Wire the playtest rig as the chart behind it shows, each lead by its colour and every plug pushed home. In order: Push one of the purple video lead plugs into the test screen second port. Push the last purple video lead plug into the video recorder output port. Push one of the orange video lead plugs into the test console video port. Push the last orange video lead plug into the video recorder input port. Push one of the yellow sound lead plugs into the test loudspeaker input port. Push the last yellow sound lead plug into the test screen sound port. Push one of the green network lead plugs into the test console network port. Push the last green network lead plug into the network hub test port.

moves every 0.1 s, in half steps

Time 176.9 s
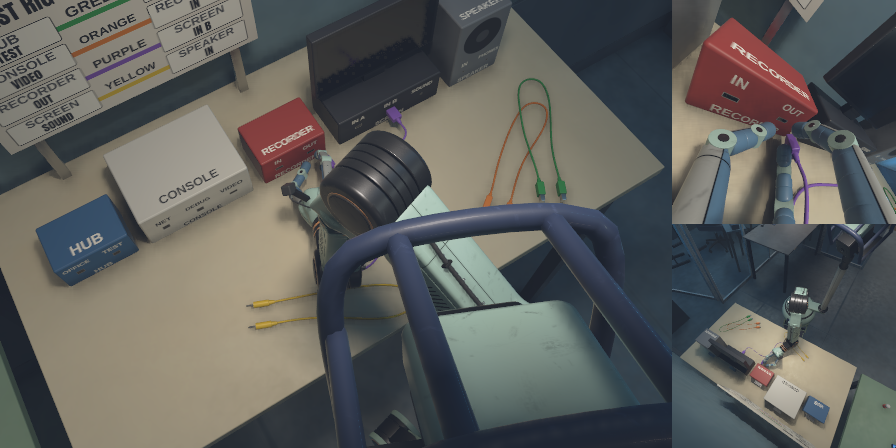C565 R483766409481524595594477524023t500480646i517510647m483510647e506665342

R520502491519452472500i501501500m499501500
R520504491520448470500
R517502493517454473500m500499500
R509500496513464479500
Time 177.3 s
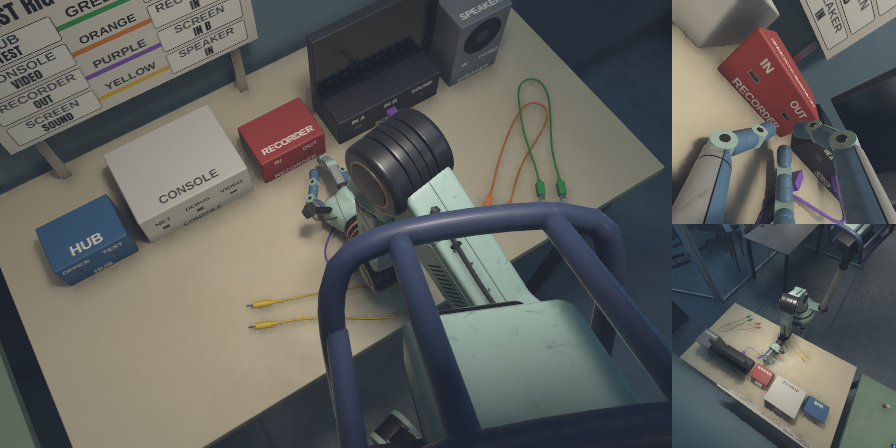C565 R486766407454519587574455549023t500481647i517510647m483510647e513667351

R504500498508478488500
hold
hold
hold
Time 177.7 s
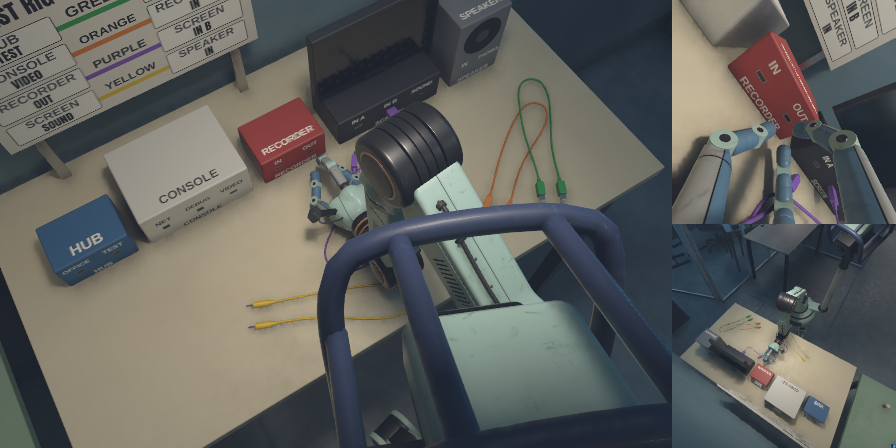C565 R486766407449519584569451553023t500481647i517510646m482510647e516668354

R500490500t500497500i502501500m499501500
R499482498
R500474500
R501474502m499501500
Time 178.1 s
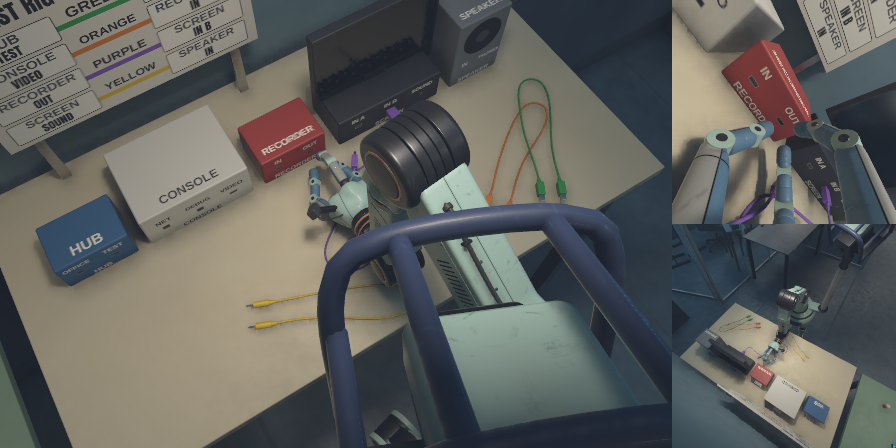C565 R486763407449519584569451553027t500478647i519511646m482510647e518664352

R501482502
hold
hold
hold
R502492499497506508500t500501500
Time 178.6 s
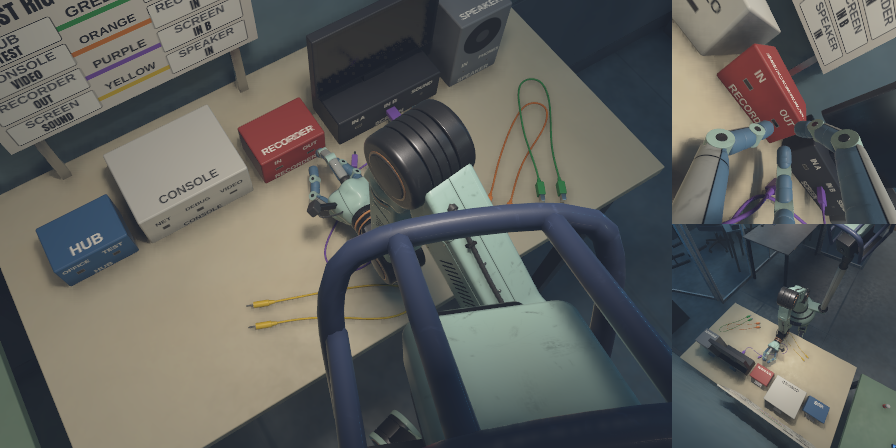C565 R486761407449519584569451553028t500478647i519511647m481511647e519662351

R503484497493512518500
R502480495488518527500
R504480494486522534500
R506478493484526539500
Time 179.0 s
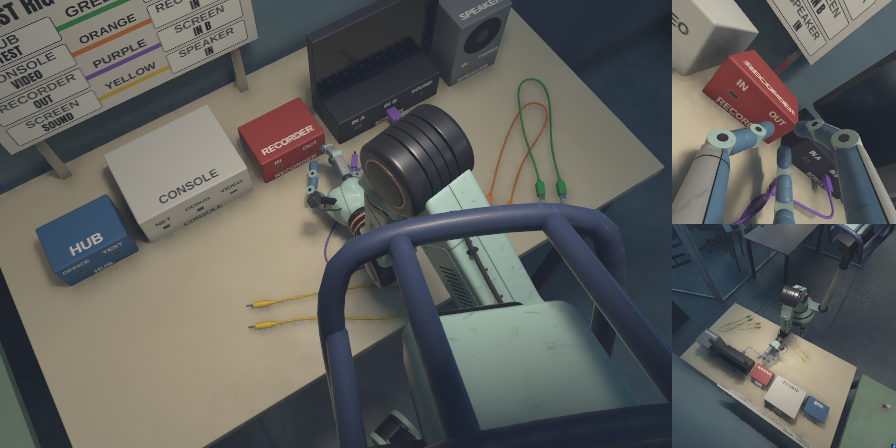C565 R487757406455518588581466548027t500479647i519511647m481511647e517659346

R508476492483530542500
R507478491482532545500
R507480491482530545500
R508484492482530545500
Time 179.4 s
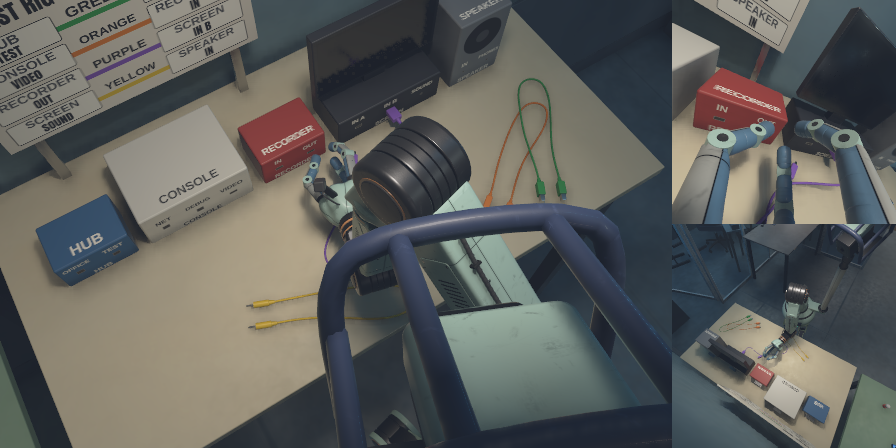C565 R489752404471518594596506528027t500479647i519511647m481511647e516655339

R509484492482530545500
R509488492482530545500
R509492492482530545500
R508494492480532545500
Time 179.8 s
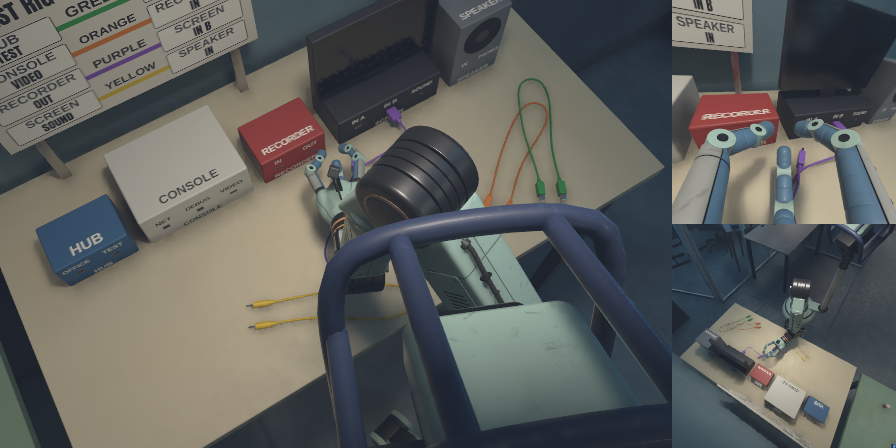C565 R492750403486524596591540504027t500479647i519511647m481511647e517650333

R509496492480532545500
R510498493482530545500
R514502496482530545500
R512506497481530543500
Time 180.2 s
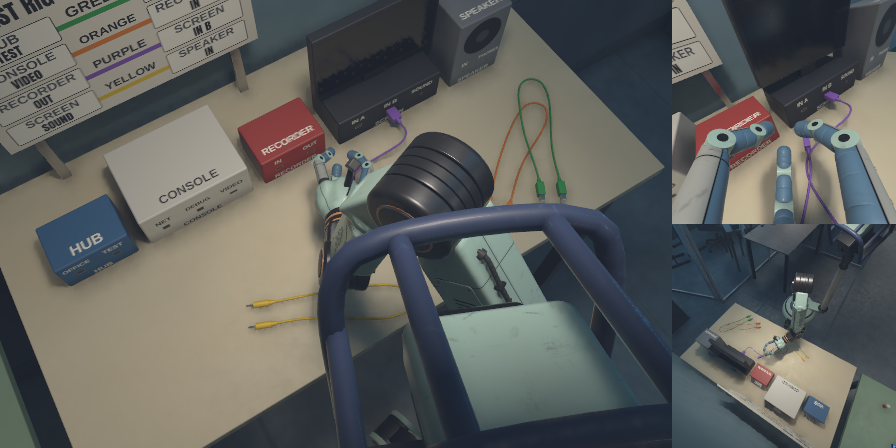C565 R494749401497533594573565480027t500479647i519511647m481511647e520646328

R511508495480530544500
R511510495482528545500
R514514496482530545500
R513518499481530543500
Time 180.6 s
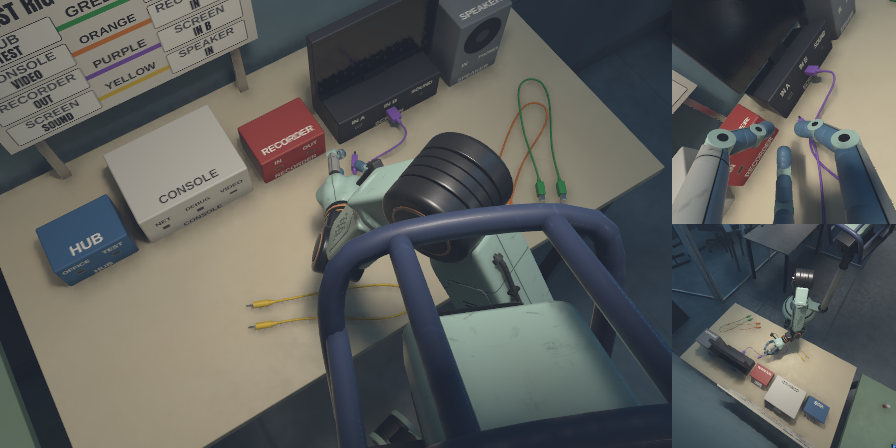C565 R497752400504548588536581454027t500479647i519511647m481511647e523643326

R512522502481528543500
R511524504483524538500
R509524507487520532500
R506526508491514519500
